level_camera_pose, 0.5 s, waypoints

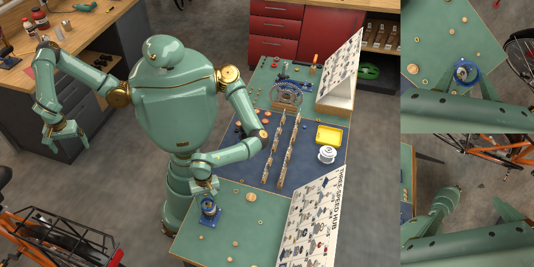R -565 874 773, 0 100 0, -99 0 -14, 110. L -56 1104 642, 5 98 -21, -97 -1 -24, 54. Base. Camera 2143, -6 73 68, 100 8 0
R359719443500600500401500486110 L486776411505598479403499476054 B500500500

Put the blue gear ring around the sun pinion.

L487786421508598481408500462046
